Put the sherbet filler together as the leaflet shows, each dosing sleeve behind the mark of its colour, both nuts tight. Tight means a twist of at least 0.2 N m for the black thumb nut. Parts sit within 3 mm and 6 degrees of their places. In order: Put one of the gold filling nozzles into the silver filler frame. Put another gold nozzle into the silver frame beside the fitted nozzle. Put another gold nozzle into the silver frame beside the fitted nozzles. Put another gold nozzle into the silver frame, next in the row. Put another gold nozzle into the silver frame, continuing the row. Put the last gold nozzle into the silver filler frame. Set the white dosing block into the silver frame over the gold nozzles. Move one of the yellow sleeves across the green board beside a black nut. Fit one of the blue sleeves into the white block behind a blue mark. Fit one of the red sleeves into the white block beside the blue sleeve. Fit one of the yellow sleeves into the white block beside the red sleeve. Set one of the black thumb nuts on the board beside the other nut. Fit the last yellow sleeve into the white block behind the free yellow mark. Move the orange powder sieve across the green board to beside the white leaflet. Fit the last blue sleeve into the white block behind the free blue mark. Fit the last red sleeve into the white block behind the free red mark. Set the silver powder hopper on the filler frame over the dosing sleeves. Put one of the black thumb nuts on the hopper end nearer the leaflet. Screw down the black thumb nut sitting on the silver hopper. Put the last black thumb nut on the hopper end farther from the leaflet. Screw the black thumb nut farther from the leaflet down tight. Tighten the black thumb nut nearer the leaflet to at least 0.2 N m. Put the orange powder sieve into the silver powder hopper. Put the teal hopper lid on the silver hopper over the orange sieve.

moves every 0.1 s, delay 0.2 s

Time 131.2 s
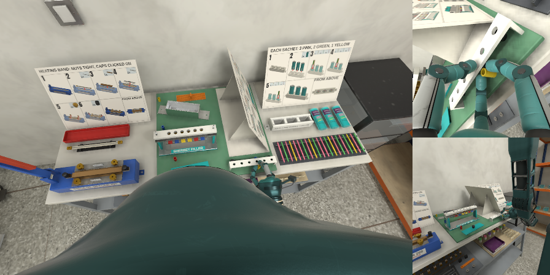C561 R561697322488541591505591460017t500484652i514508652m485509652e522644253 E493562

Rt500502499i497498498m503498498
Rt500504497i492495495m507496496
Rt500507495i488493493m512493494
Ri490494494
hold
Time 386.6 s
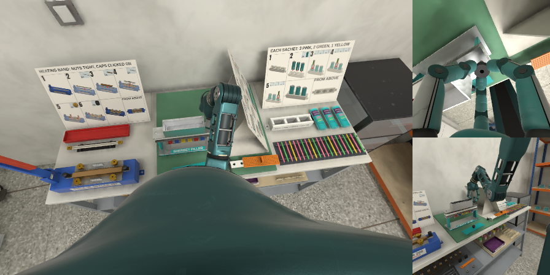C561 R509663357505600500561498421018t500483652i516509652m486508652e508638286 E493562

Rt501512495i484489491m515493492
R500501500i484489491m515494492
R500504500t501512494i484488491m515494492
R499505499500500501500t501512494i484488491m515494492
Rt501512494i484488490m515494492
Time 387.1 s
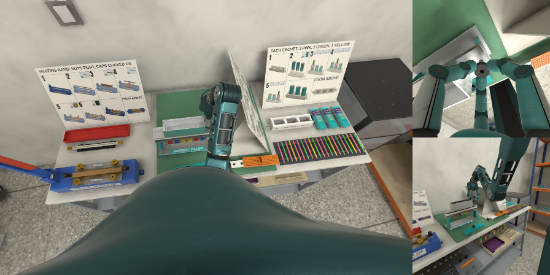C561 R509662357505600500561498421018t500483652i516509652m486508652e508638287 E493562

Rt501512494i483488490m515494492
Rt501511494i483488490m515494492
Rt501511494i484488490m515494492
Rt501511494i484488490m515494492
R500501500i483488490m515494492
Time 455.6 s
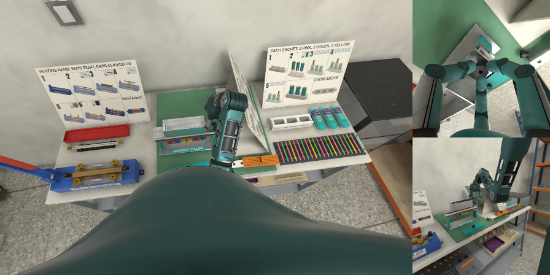C561 R510666357489599502537505407019t500481651i516509651m485508651e509640283 E493562

R500500501500462500500t500501500i498499500m501499500
R500500501500476500500t500510496i487493494m512493494
R500500500500494501500t500518492i477487487m522487487
R500500499500515501500t500519490i475486483m525486483
R500500499500530500500t500516492i478487486m521488486
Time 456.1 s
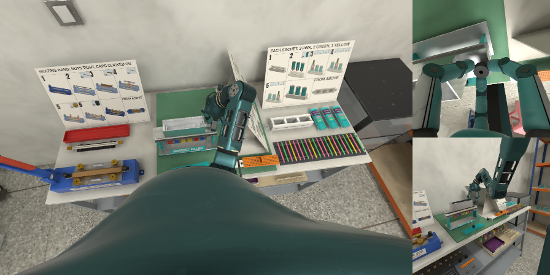C561 R510666357491599496580505440021t500481651i516509651m485509651e513636290 E493562

R500500499500538500500t500515492m520488487
R500500499500537500500t500511495i483490491m516491491
R501500499500524500500t500504498i494497497m506497497
R501499500500508500500t500499500i501500500m499500500
R501500500500486500500t500499500
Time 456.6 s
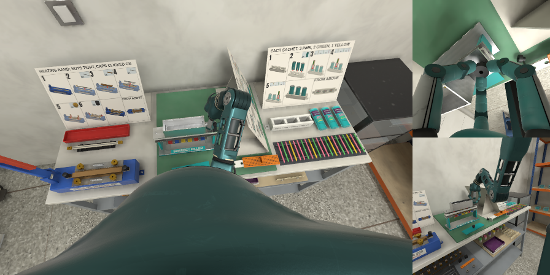C561 R510666357489599501544506410018t500482650i516509650m486508650e510639283 E493562

R501500500500469500500t500499500i501501500m499501500
R501499501500461500500t500498500i501501500m499501500
R500499501500462500500t500500501i499499500m501499500
R500499501500476500500t500510497i487492494m513493494
R500500500500493500500t500519491i475486485m524486485
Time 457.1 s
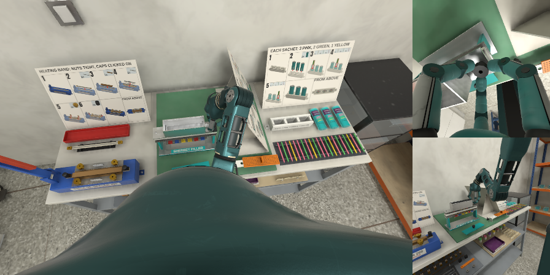C561 R510666357490599498566505425023t500479651i518510651m484509651e512637287 E493562

R500500500500515500500t500522488i473484481m527485481
R500500499500531500500i474485482
R499500499500538500500m527485481
R499500499500537500500t500516491i480488487m521488486
R499500499500524500500t500506497i493496496m507496496
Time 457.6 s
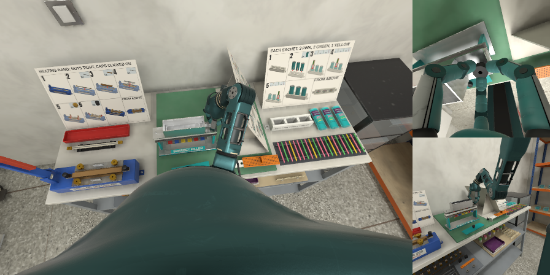C561 R510666357490599498566505425018t500482651i515508650m486508650e512637287 E493562

R499499500500508500500t500499500i501500500m499500500
R499499500500486500500t500499500m499501500
R500499500500470500500t500498500i501501500m498501500
R500499501500461500500t500498500i501501500m498501500
R500499501500462500500t500497501i503502502m499501502
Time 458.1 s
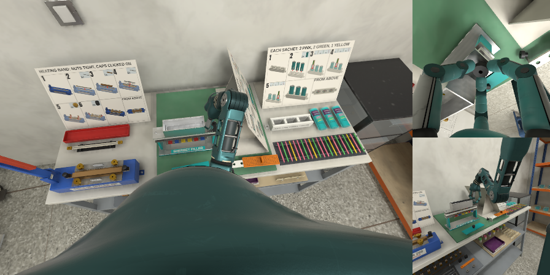C561 R510666357490599501543505410022t500480651i517510651m485509651e510639283 E493562

R500500501500476501500m501500502
R501500500500494501500
R500500499500515500500t500504499i495497498m505497498
R500500499500530500500t500516493i480488489m518489488
R499501499500538500500t500525487i469482478m530483477
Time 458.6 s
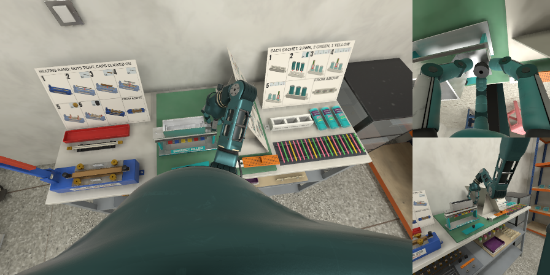C561 R510666357490599496580506440027t500476652i520511653m483510653e513636290 E493562

R500500500500537500500t500525485i469482476m532482474
R500499500501524500500t500524486i470483477m530482476
Rt500521488i473484480m528484479
Rt500515493i479488487m521488486
hold
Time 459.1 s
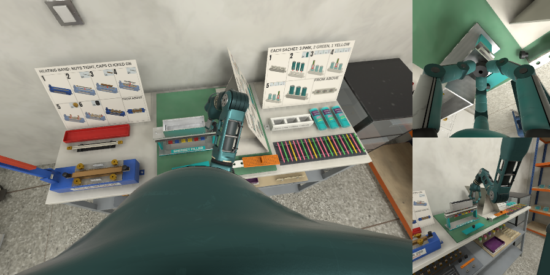C561 R510666357489599501540505408017t500482650i515508650m487508650e510640282 E493562

R500499500500500500500t500512495i484491491m516491490
Rt500504498i494497497m506497497
R500499501500498500500t500500499i501500500m499500500
R500499501500485500500t500499500
R500499501500470500500t500498500i501501500m499501500
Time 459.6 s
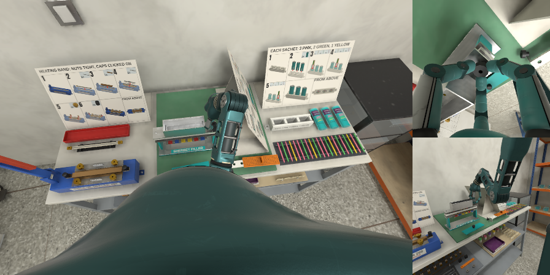C561 R510666357489599502537506407019t500481651i516509651m486508651e509640282 E493562

R501500501500461500500
R500500501500462500500t500500501i498499500m502499500
R500500501500476500500t500510496i486492493m514492492
R500500500499494500500t500520490i474485483m526485482
R500501500499515500500t500522488i472484480m529483479
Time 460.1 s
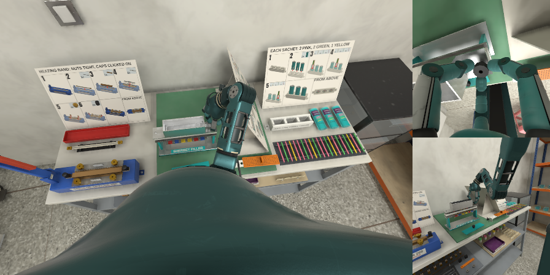C561 R510666357490599497579506438023t500479651i517510651m484509651e513636289 E493562

R500500500500530500500t500515493i479488487m522487486
R500500499500538500500
R500500499500537500500t500512494i483490490m519489488
R499500499500524500500t500504498i494497497m507496497
R499500500501508500500t500500499i501500500m499500500
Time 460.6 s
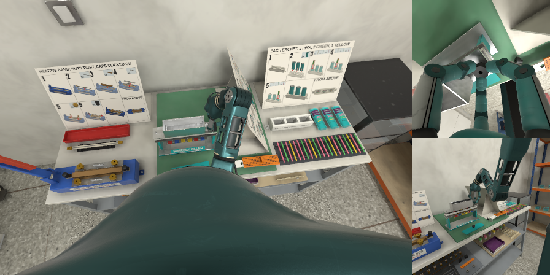C561 R510666357489599500549505413018t500482650i514508650m485509651e511638285 E493562

R500500500500486500500t500499500
R500500500500469500500t500498500i501500500m499501500
R500500500500461500500m499501500
R500500501500462500500t500500501i499499500m502499499
R500499501500476500500t500509497i487492494m515492493
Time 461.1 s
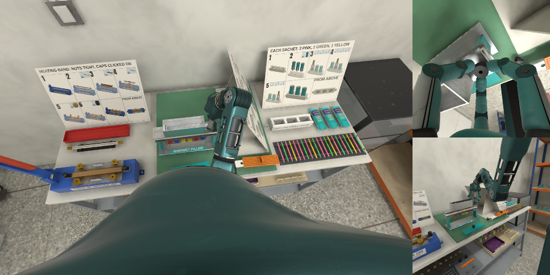C561 R510666357490599499560505420023t500479650i517510651m483510651e511639285 E493562

R500499501500494500500t500519491i475485484m526485483
R500499500500515500500t500522488i472484480m529483479
R499499500500530501500t500522487i472484479m529483478
R499500500500538501500t500523486i472484478m530483477
R499500500501537500500t500518490i478487485m523487484
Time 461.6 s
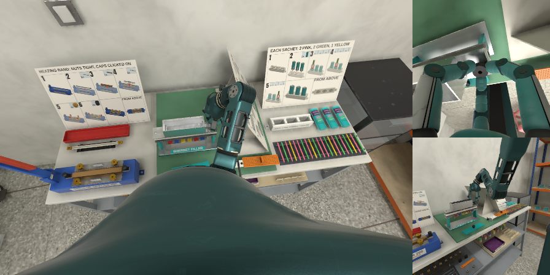C561 R510666357490599497575505434017t500482650i514508650m486508650e513636289 E493562

R499499500501525500500t500506497i492495496m508495496
R499499501500508500500t500499500i501500500m499500500
R499499501500487500500t500499500m499501500
R500499501500470499500t500498500i501501500m499501500
R500500501500461500500t500498500m499501499
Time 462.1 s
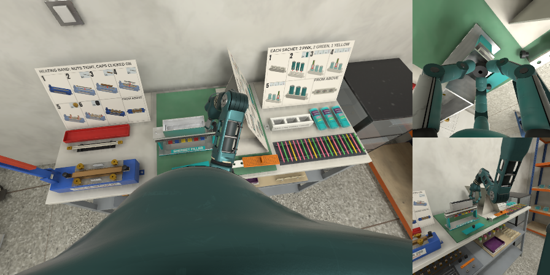C561 R510666357489599501539506408020t500480650i516509651m485509651e510640282 E493562

R500500501500462500500t500500501i499499500m502499500
R500500501500476500500t500511496i485492493m515492493
R501500500500494500500t500521490i474485483m527485483
R501500499500515501500t500522488i472484480m529483479
R501500499500530501500t500515493i479488487m522488486
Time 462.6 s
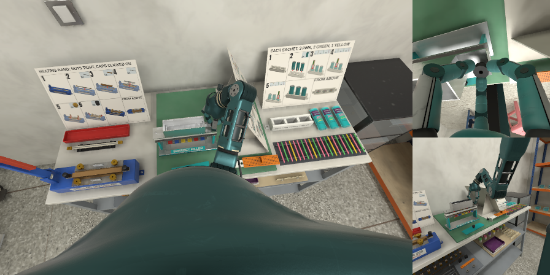C561 R510666357491599496580505441019t500481650i515509650m485509651e513636290 E493562

R501500499500538500500t500516492i478487486m523487485
R501500499500537500500t500511495i484491491m516491491
R501500500500525500500t500504498i494497497m506497497
R501500500500508500500t500499500i501500500m500500499
R501500500500486500500m499500500
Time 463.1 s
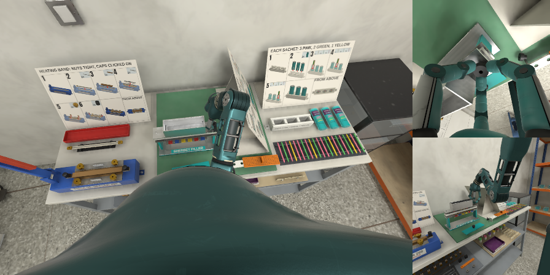C561 R510666357489599502540506408018t500482650i515509650m486508651e510639283 E493562

R501500500500469500500t500499500i501501500m499500500
R501500501500461500500t500499500i501501500m499501500
R500499501500462500500i499500500m502499499
R500499501500475500500t500509496i488493494m513492493
R499499500500493500500t500519491i476486486m524486485
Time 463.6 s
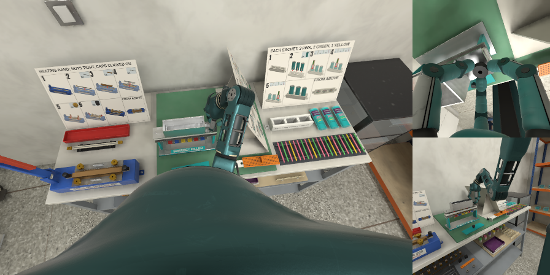C561 R510666357490599498571506429023t500479651i517510651m483510651e512638287 E493562

R499500500500515500500t500522489i474485482m527484481
R499500499500531500500t500516492i480488487m522488486
R499500499500538500500t500518490i477487485m525486483
R499500499500537500500t500515492i481489488m520488487
R499500500500525500500t500506498i493496497m507496497
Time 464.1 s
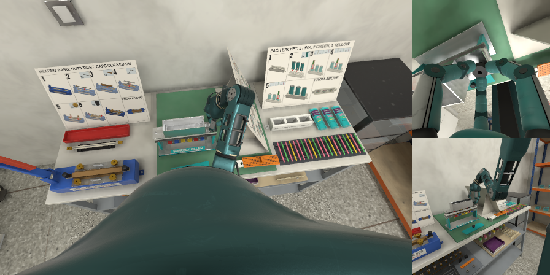C561 R510666357490599499561505421018t500481650i514508650m486508650e512637287 E493562

R499500500500508500500t500499500i501500500m499500500
R499500501500486500500m499501500
R499500501500469500500t500498500i501501500m498501500
R499500501500461500500
R499500500500462500500t500501500i499499500m502499500
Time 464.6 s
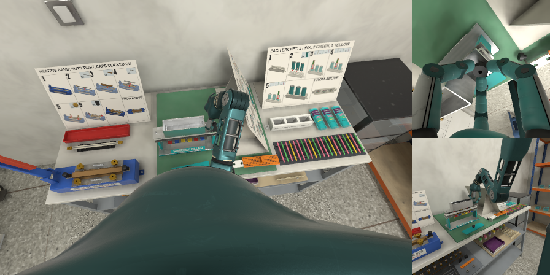C561 R510666357490599500549505413022t500479651i516509650m484509651e510639283 E493562

R500499500500476501500t500512495i485491492m516491492
R500499500500494501500t500522489i473484482m528484481
R500500500500515500500t500522488i471483479m528484479
R500500500500530500500t500515492i479488487m520488487
R499500500500538500500t500518490i477487484m523487484
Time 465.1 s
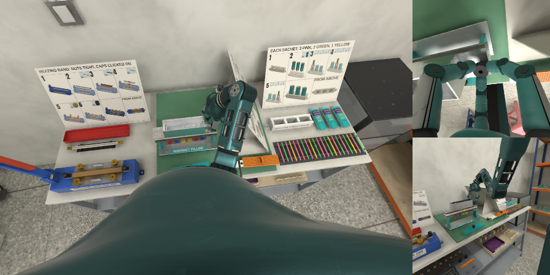C561 R510666357490599496578506438018t500482650i515509650m486508650e513636290 E493562

R499500500500538500500t500515492i481489488m519489488
R500500501501525500500t500505498i493496497m507496497
R500500501501508500500t500499500i501500500m499500500
R500500501500486500500
R500500502499469500500t500498500i501501500m499501500
